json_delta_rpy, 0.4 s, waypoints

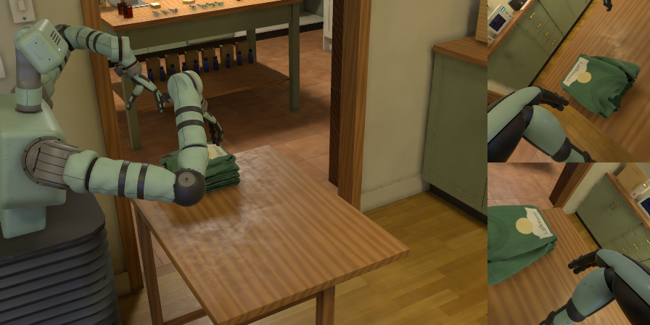R 493 -135 220, -21 -1 -98, 94 28 -20, 81, tips 13 -9 104, 18 87 105, 3 89 105. L 419 162 242, -25 -1 -97, -94 24 24, 81, tips 13 11 103, 18 -89 104, 3 -90 105. Base. Camera -25 -1516 903, 38 81 -45, 90 -44 -5

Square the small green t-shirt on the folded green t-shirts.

{"right": {"position": {"x": 0.0, "y": 14.7, "z": -3.8}, "rotation": {"roll": 1.5, "pitch": -3.6, "yaw": 6.6}, "grip": 0.56, "thumb": {"thumb_x": 0.1, "thumb_y": 23.0, "thumb_z": 0.9}, "index": {"index_x": -0.1, "index_y": -19.7, "index_z": 0.9}, "middle": {"middle_x": 0.1, "middle_y": -20.5, "middle_z": 0.0}}, "left": {"position": {"x": 0.0, "y": 0.0, "z": -0.1}, "thumb": {"thumb_x": 0.1, "thumb_y": 0.1, "thumb_z": 0.0}, "index": {"index_x": -0.1, "index_y": -0.4, "index_z": -0.4}, "middle": {"middle_x": 0.1, "middle_y": 0.5, "middle_z": -0.3}}}
